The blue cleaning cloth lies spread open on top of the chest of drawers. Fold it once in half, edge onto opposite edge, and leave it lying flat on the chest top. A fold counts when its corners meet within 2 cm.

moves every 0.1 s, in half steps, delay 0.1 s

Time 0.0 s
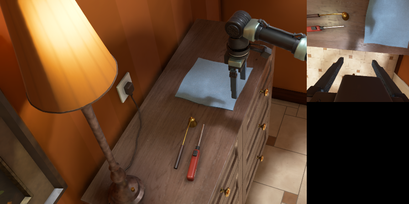C546 R533719463500600500544500590080e597660425

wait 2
R500498500e499504498
Re497510497
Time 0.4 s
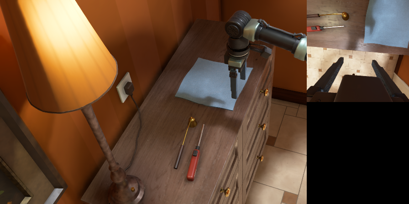C546 R533719463500600500544500590080e597660425

Re497514497
Re494518495
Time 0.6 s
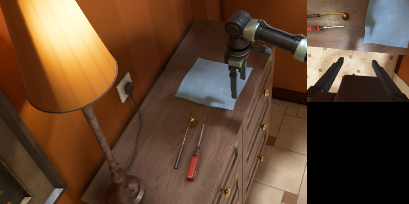C546 R533719463500600500544500590080e597661424

Re492522494
Re492524494
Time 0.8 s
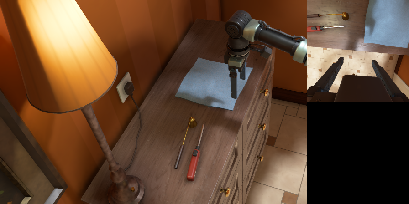C546 R533718463500600500544500590080e597663424

Re492526494
Re490528495
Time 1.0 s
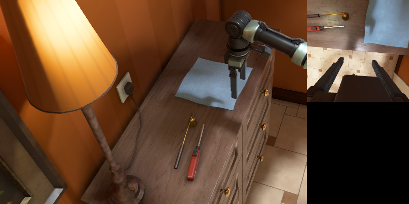C546 R533718463500600500544500590080e596666423

Re490528495
Re488526495
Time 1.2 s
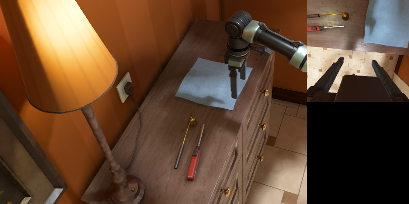C546 R533718463500600500544500590080e595669423

Re488526495
Re488526495
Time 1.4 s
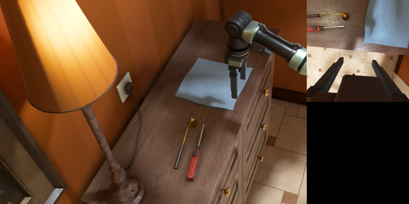C546 R533718463500600500544500590080e593672422

Re488526495
Re489524497
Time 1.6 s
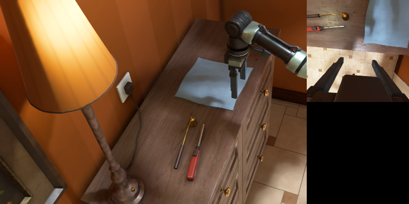C546 R533718463500600500544500590080e592675421

Re491518497
R500502500e491514498
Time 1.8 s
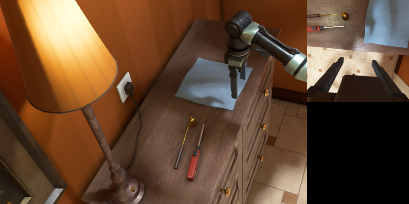C546 R533718463500600500544500590080e591678421

Re494512500
hold
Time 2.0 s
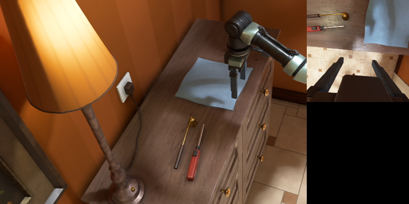C546 R533719463500600500544500590080e590679421

Re498504499
hold
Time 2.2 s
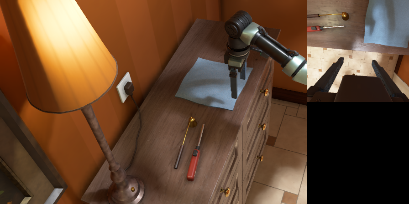C546 R533718463500600500544500590080e590680421

hold
hold
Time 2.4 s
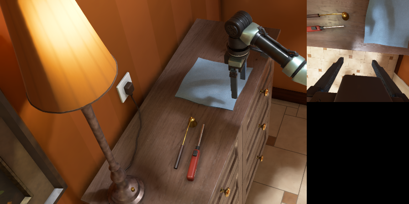C546 R533718463500600500544500590080e589680421

hold
R471522523500500500460e473478502
R440544545500502500460e445456510
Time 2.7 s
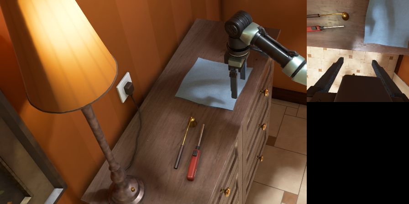C546 R533718463500600500544500590080e589680421

R432552550500502500464e440468531
R432552550e448490549
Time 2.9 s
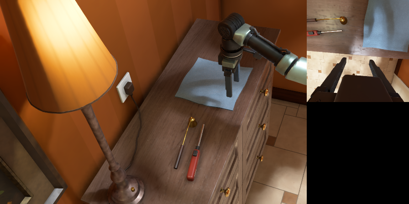C546 R527723468501600500544500590057e583675422

R436556551501502502500e453498558
R437560548
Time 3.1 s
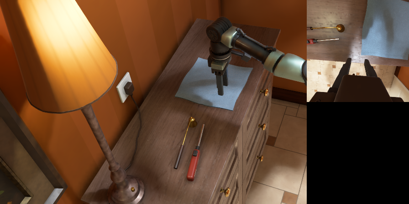C546 R519729474501600500544500590036e577674427

R440564545
R446568541501502502500
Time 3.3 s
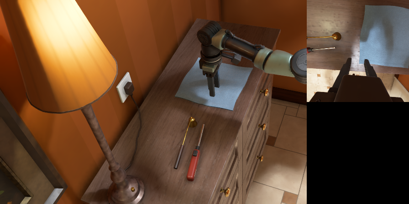C546 R512736479501600500545500589036e572674434

R459564531
R473552521
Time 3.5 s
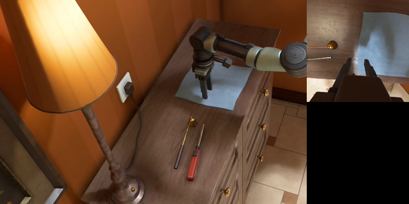C546 R506743483501600500546500589036e568674442

R485530511
hold
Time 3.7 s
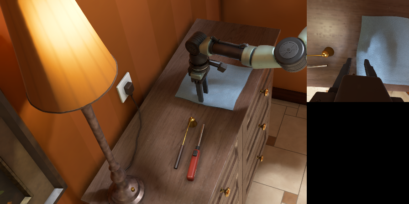C546 R503749486501600500546500589036e566675447

hold
hold
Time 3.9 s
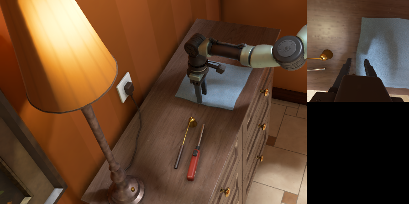C546 R502750486501600500546500589036e566675449

R501522498
R501542498
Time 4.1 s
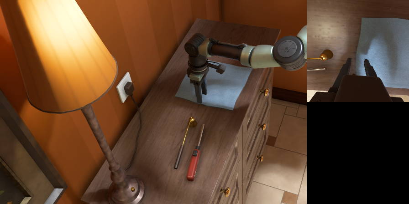C546 R502750486500600500546500589036e566675448

R502538499
R500526500
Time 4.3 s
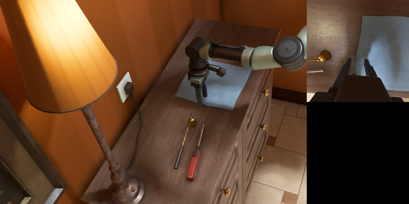C546 R503755486500600500546500589036e567676450

hold
R500504500
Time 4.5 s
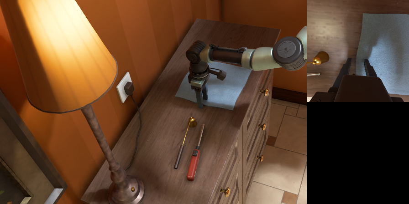C546 R503758486500600500546500589036e567677451

hold
hold
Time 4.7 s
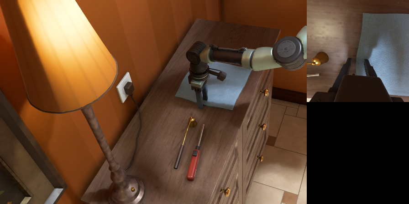C546 R503758486500600500546500589036e567677451

R500504500
R500506500
R500506500
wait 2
R500506500498500501464
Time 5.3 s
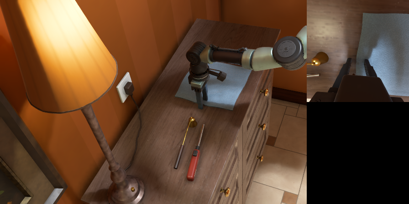C546 R503758486500600500546500589036e567677451

hold
hold
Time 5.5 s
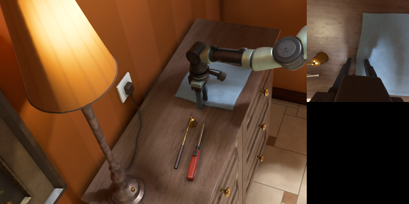C546 R503758486500600500546500589035e567677451

hold
hold
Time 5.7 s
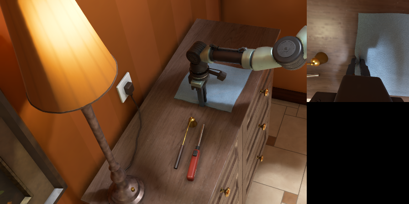C546 R503758486500600500546500589006e567677451

hold
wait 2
R501494498486500508500
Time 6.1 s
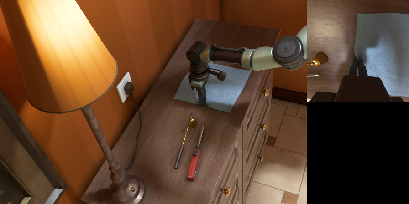C546 R503758486500600500546500589004e567677451

R502484499471500515500
R504482505465498517500
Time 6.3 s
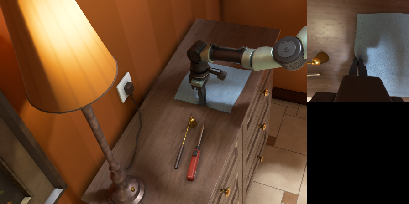C546 R503758486497600496546505589004e567678451

R503484510465498517500
R503488510465500517500
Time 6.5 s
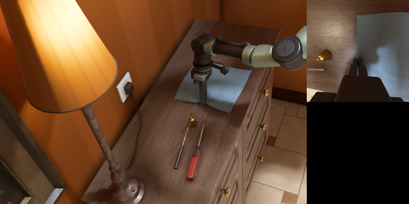C546 R503756487491598483545519587003e567677452

R505490511465500517500
R507494515466500519500
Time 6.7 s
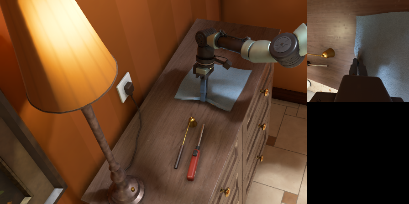C546 R503754488485594470543533584003e566677456

R509496516466500519500
R510498518467500516500
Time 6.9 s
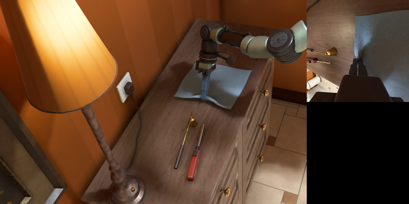C546 R504754489479588458540547579003e565677461

R510498520467500516500
R513498523465500517500
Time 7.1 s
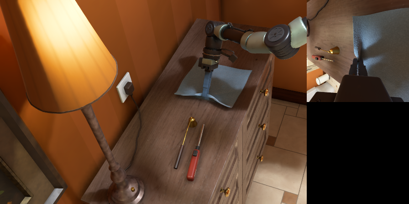C546 R505753491473581448537559572003e565678467

R514498527467500516500
R516496533480500510500
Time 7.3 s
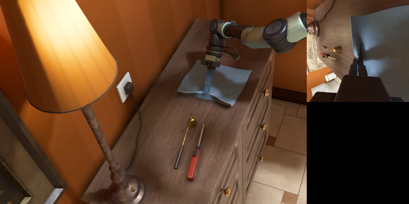C546 R507753494468571438533570564003e565678476

R520496538
R523498543
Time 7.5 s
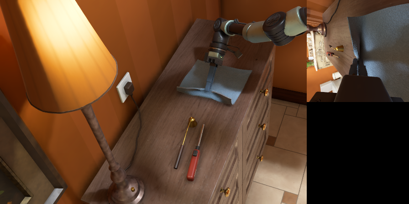C546 R508753497465564432529577557003e567679484

R523498543e506494534
R514500527
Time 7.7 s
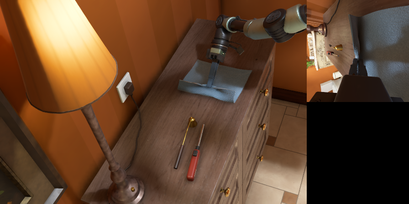C546 R511752502465564432529577557003e568679488

hold
R500500500
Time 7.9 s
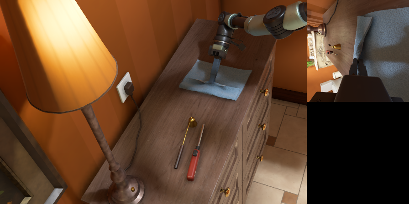C546 R513752505465564432529577557003e569678490

hold
hold
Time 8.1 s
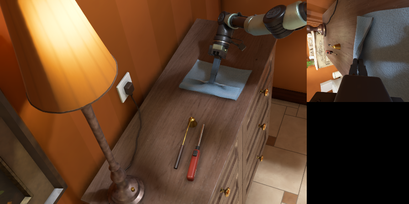C546 R513752506465564432529576557003e569678490

R518500532504500499500
R534500563509500495500
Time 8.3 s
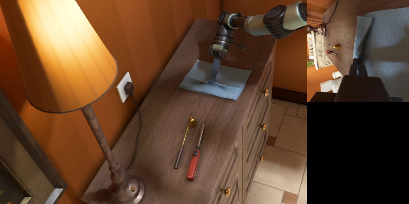C546 R513752505465564432529576557003e569678490

R540500571511500495500
R540500571513500494500
